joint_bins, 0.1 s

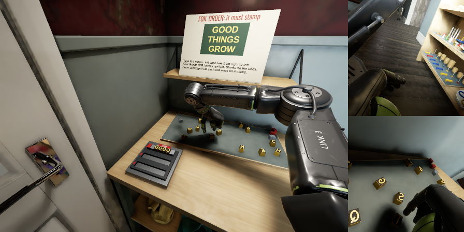R joints 116 51 -118 90 78 -107 130, 489 -417 920, 1 0 -100, -16 -99 -1, 21, tips 15 22 124, 15 72 126, 6 43 74, -10 40 66, -21 39 59. L joints 20 0 128 35 62 67 35, -62 380 401, -65 52 -56, 66 75 -7, 96, tips 15 12 123, 21 -106 124, 4 -106 125, -13 -107 122, -28 -104 102. Torso joints 305. Base. Head -26 31. Camera 102 -41 1298, 77 -38 -51, -44 -90 0

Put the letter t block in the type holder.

126 128 128 124 128 127 129 56 128 128 128 128 128 128 128 128 128 128 128 128 128 128 128 128 128 128 128 128 128 128 255 128 128 128 128 128 128 128 128 128 128 128 128 128 128 128 128 128 128 128 128 128
